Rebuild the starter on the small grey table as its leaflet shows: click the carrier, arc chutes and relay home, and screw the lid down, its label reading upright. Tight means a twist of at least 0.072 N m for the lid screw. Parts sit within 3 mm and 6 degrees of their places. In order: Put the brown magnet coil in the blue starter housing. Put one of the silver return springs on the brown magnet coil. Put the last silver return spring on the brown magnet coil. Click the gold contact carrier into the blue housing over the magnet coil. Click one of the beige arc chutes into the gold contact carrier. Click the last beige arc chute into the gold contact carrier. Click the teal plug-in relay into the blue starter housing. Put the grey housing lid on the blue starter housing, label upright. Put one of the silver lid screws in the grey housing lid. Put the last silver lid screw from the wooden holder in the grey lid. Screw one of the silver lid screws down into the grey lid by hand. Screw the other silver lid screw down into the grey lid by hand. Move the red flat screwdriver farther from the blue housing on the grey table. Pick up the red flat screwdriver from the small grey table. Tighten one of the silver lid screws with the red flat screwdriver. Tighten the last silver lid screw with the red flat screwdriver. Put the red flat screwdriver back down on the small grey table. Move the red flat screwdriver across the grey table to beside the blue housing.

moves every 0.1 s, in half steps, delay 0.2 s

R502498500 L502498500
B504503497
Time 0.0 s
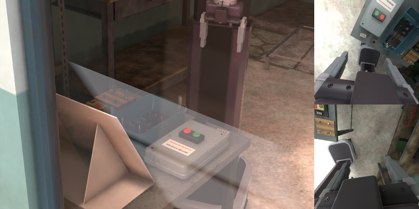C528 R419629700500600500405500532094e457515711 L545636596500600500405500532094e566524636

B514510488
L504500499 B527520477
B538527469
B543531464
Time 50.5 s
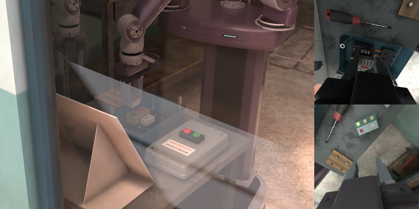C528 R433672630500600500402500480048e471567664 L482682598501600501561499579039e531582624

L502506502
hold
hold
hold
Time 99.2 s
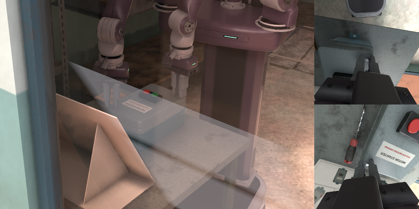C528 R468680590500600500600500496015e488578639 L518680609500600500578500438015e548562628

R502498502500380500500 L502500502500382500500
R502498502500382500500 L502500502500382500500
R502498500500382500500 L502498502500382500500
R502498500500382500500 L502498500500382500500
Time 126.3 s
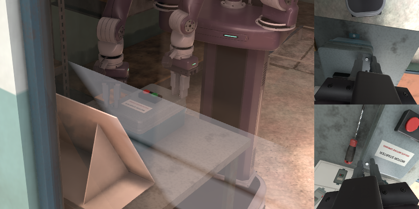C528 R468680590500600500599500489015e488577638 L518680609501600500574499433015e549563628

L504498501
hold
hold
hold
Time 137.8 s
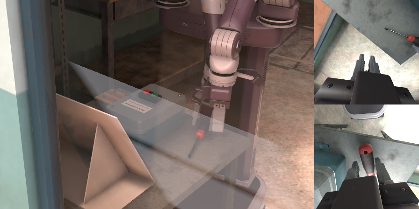C528 R537700599486599505593514467044e534586634 L540669542500600500519500598015e566576595

R500450502e498454500 L498450502e500458500
R500454502e498456498 L498454502e498460498
R498454502e498456498 L500454502e500458498
R497454504e498456498 L500454502e500456498
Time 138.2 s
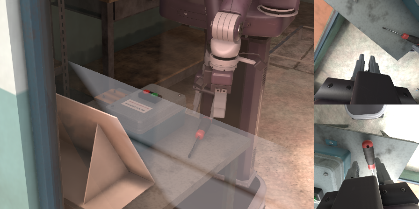C528 R537690599486599505593514467044e534576634 L539659541500600500519500598015e566566595

R499452504e498456500 L499452504e500456500
R499456504e500460500 L499454504e500460500
R500460502e500464498 L500458502e500464500
R500462502e498464498 L500460502e500464498
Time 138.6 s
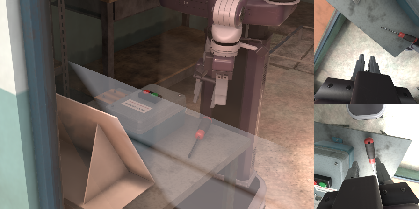C528 R537680599486599505593514467044e534567634 L539649542500600500519500598015e566557595

R500460502e498462498 L499460504e498464498
R500460502e498462498 L499460504e498464498
R499468504e500470498 L499468504e499468496
R499484504e498484498 L500482502
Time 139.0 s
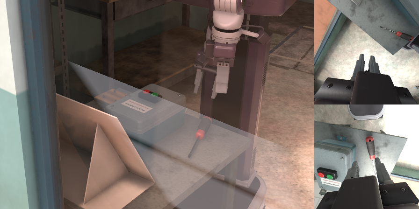C528 R537671599486599505593514467044e534557634 L540640541500600500519500598015e566547595

hold
hold
hold
hold
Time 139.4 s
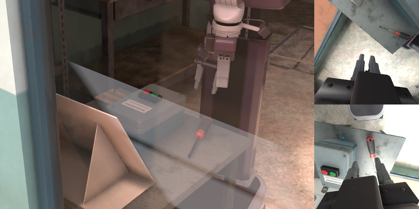C528 R537670599486599505593514467044e534555634 L540639541500600501519500598015e566544595

hold
B500495500
B498483500
B496468500
R491496507 B494454499
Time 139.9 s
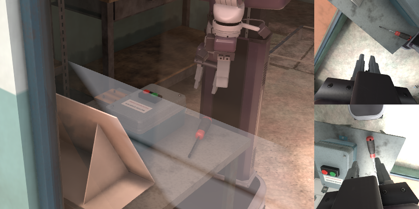C528 R537670600486599505593515467044e533555634 L539638541500600501519500598015e565544595

B494445499
B493440499
B493440499
B493445499
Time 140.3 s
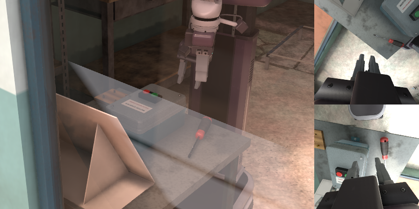C528 R522669610486599505593514467044e519554644 L524638552500600500519500598015e550544605

L504498501 B495456499
B496468499
B498483499
hold
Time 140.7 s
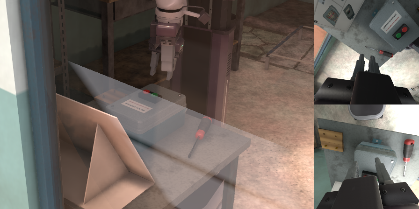C528 R502669623487599505593514467044e500555656 L505638565500600500519500598015e532544617

hold
L506500499
hold
hold
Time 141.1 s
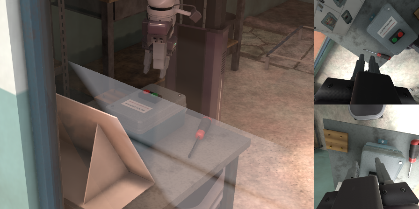C528 R499669625486599505593514467044e497555659 L502638567500600500519500598015e528544620

hold
hold
hold
hold
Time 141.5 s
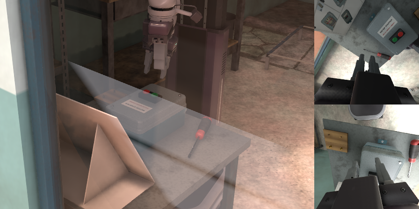C528 R499669625486599505593514467044e497555659 L501638567500600500519500598015e528544620

hold
R489498517498518498500 L526508512496476501508
R479498531498538498503 L557520521493450503520
R468496546497558495500 L586528530491428507500
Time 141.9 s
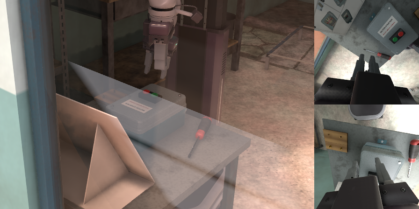C528 R499669625486599505593515467044e497555659 L502638567500600501519500598015e528544620

R463496553497572495495 L598534536489416508508
R457498556495578495500 L592548543488414510500
R455500556495580495500 L581560551486418512503
R453500555493580495500 L566566559484428514500
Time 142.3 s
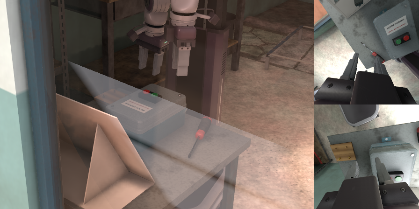C528 R494669632492599507575511434041e492551660 L517644571497600493473506596043e537538622

R455498554492580497500 L553568563482438513500
R455496554494580499500 L542570565481446515500
R457496552494576501500 L532572566481454517500
R463498545496564501500 L526576565483460518500
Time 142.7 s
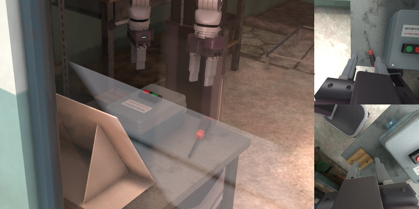C528 R484669643499600504526505404041e483546664 L532658582494598480427509568046e544539624

R472500534496550501500 L523580562483462518500
R482500522498532500500 L514588553481468517500
R490500515500516500500 L507592544481474515500
L501582531486484512500
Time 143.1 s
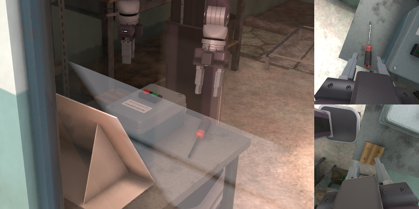C528 R476669653500600500476500403041e476544667 L539677597490593464407505537046e545556622

L499560520491490509500
R500498502500500500500 L498532510493496505500
L499512506
hold
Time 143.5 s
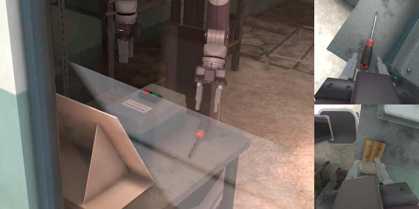C528 R475669654500600501471501404041e476544667 L539691602488589455404500527046e544571621

hold
hold
hold
L498498500
L496498499
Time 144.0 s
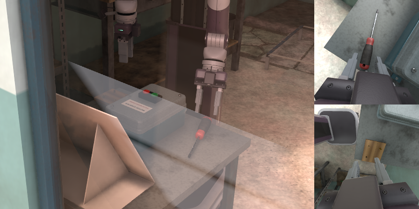C528 R475669654500600501471501404041e476544667 L539693602487588454404500526046e544573622

hold
hold
hold
L495510493482504509500
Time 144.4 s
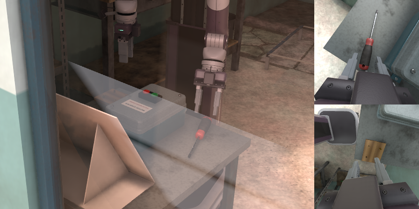C528 R475669654500600501471501404041e476544667 L539693602487588454404500526046e544573622

L488518484463506516500
L488518484452508521500
L490510486448508520503
L495504493445506518500
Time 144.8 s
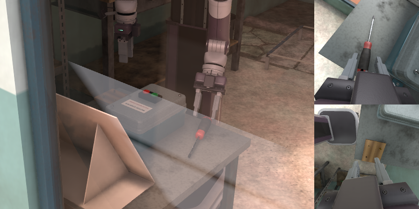C528 R475669654500600501471500404041e476544667 L537695599480578441404497529046e546580622

L498502498445504516495
L500504498445504516500
L502506498447502514500
L501514496451500515500
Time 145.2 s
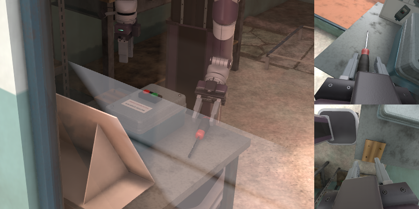C528 R475669654500600500471500404041e476544667 L536697597468544416406498535044e552605630

L497520493457500513497
L495520491470500511500
L494514489483500505500
L495506491
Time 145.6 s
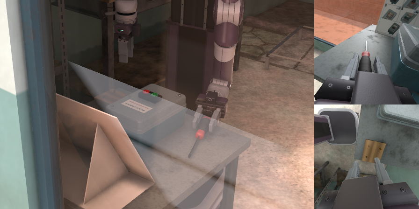C528 R475669654500600500471500404041e476544667 L536701595465517408406500535041e554621638

L497502495498500500460
hold
hold
hold
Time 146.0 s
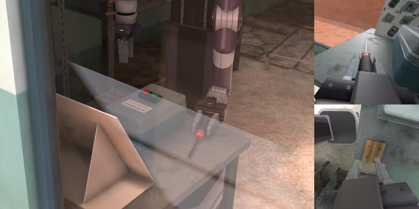C528 R475669654500600501471500404041e476544667 L535702594465512407406500535036e554627642

L513476496506494501500
L524452490512490502500
L519434483520490501500
L505430483527492498500
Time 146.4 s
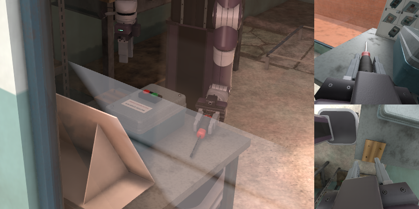C528 R475669654500600501471501404041e476544667 L537700593467515407406499533035e554625640

L492428485532496493500
L488432488534498491500
L489432490534500489500
L491432494535502485500
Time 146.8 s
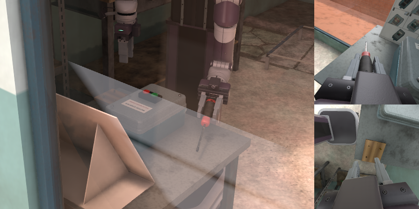C528 R475669654500600501471501404041e476544667 L537686590472535411404496528035e552602630

L494428499533504483500
L494424501533504481500
L495420503534506479500
L497416506532510479500
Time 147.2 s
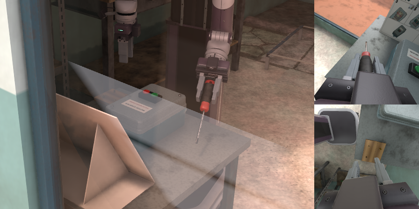C528 R475669654500600501471501404041e476544667 L536672589476559423404499529035e548573625

L493416509532514479500
L484416512534518477500
L470420513534524477500
L458422512532528477500
